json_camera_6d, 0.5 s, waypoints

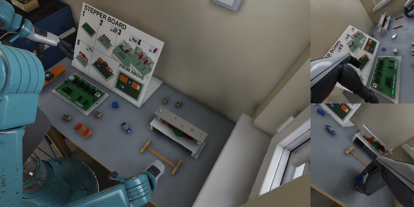R -12 263 759, -7 58 81, 62 -61 49, 11, tips 15 28 124, 15 65 125, 6 44 65. L -389 -174 834, -7 58 81, -95 22 -24, 96, tips 15 12 123, 21 -106 124, 4 -106 125. Base. Camera 786, 7 -58 -81
{"right": {"position": [-0.012, 0.263, 0.759], "rotation": [-0.778, -0.544, 0.314, 0.624, -0.611, 0.487], "gripper": 0.011, "thumb": [0.015, 0.028, 0.124], "index": [0.015, 0.065, 0.125], "middle": [0.006, 0.044, 0.065]}, "left": {"position": [-0.389, -0.174, 0.834], "rotation": [0.312, 0.788, -0.531, -0.947, 0.216, -0.236], "gripper": 0.096, "thumb": [0.015, 0.012, 0.123], "index": [0.021, -0.106, 0.124], "middle": [0.004, -0.106, 0.125]}, "base": [0.000, 0.000, 0.000]}

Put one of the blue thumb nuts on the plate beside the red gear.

{"right": {"position": [-0.007, 0.236, 0.727], "rotation": [-0.778, -0.545, 0.314, 0.624, -0.610, 0.487], "gripper": 0.000, "thumb": [0.016, 0.037, 0.122], "index": [0.016, 0.057, 0.123], "middle": [0.006, 0.044, 0.063]}, "left": {"position": [-0.389, -0.174, 0.834], "rotation": [0.312, 0.788, -0.531, -0.947, 0.216, -0.236], "gripper": 0.096, "thumb": [0.015, 0.012, 0.123], "index": [0.021, -0.106, 0.124], "middle": [0.004, -0.106, 0.125]}, "base": [0.000, 0.000, 0.000]}
